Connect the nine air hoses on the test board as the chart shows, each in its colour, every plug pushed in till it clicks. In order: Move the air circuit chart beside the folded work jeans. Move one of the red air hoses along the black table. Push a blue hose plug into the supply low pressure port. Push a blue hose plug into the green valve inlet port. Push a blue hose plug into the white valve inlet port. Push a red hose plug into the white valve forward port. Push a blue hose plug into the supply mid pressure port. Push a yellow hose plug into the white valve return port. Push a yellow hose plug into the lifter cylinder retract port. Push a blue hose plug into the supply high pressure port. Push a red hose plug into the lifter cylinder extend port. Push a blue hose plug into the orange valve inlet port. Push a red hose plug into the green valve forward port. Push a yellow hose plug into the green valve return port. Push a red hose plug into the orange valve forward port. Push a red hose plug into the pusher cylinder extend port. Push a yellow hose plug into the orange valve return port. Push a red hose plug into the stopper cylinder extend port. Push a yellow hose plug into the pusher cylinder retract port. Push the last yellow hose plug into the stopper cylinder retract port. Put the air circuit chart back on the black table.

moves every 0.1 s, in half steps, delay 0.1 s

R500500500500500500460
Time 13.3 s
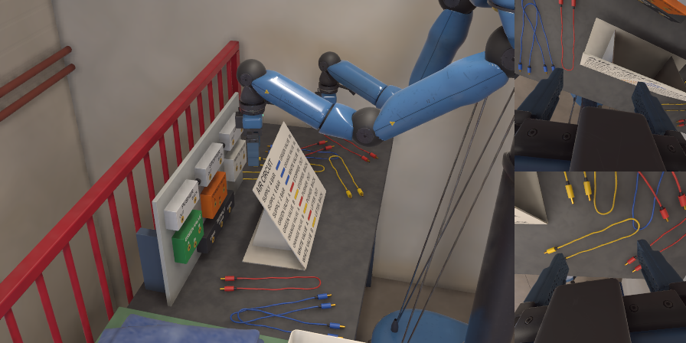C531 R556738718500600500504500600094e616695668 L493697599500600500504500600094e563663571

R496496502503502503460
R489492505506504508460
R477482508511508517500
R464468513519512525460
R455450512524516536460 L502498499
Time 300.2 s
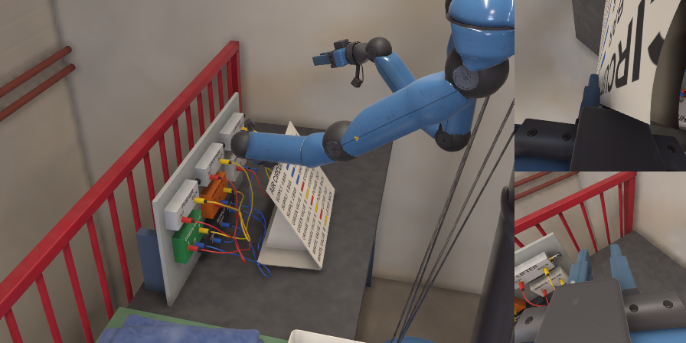C531 R544668699432535564569500573028e631694616 L515723641549556567416550521007e546664556

hold
hold
hold
hold
hold
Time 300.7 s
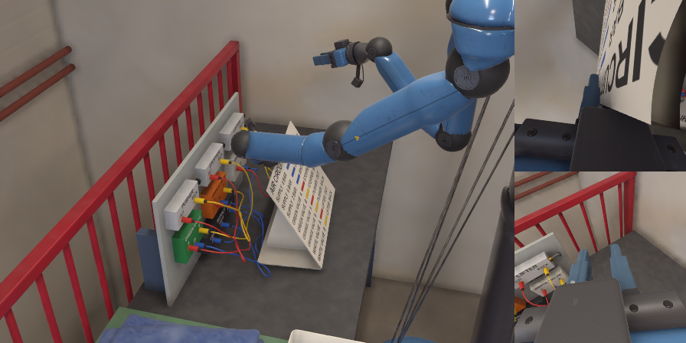C531 R544668699432535565569500573028e632694616 L515722641549556567416550521007e546664556

hold
L499502498501500502500
L496506501501500504500
L496506501501500504500
L496504501502500503500
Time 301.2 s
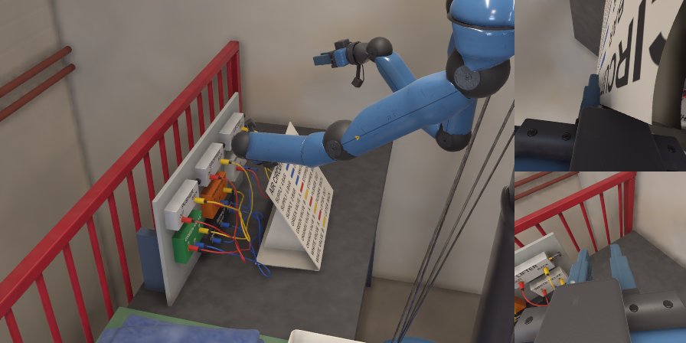C531 R544668699432535565569500573028e632694616 L514723641548557567415548521007e546663556

L496504501502500503500
L497504500502500503500
L499506498
L499508498
hold
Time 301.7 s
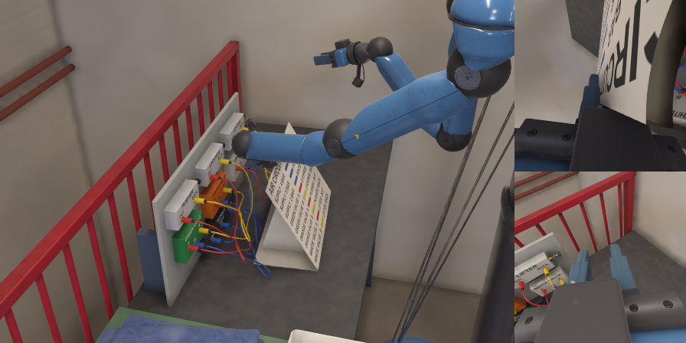C531 R545668699432535565569500573028e632694616 L514724642546557567413545521007e546663556

hold
L499508496501500502521
hold
hold
hold
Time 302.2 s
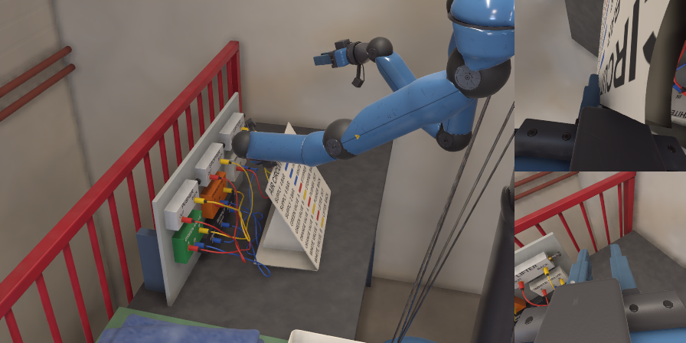C531 R545668699432535565569500573028e632694616 L514724642546558568413545521009e546663556

hold
hold
hold
L500496497
L497494492
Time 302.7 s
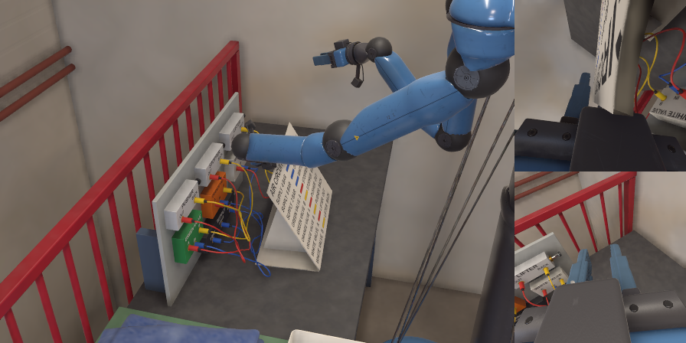C531 R544668699432535565569500573028e632694616 L513725641546557568413545521028e546663556

L491488484
L483480477
L475470466
L469462458
L468460457
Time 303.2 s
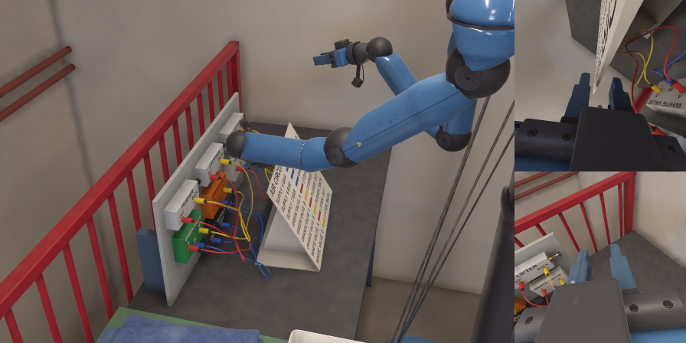C531 R544668699432535564569500573028e632694616 L509719635546557568413545521028e546666552

L474466462
L488482477
L497494492
hold
hold
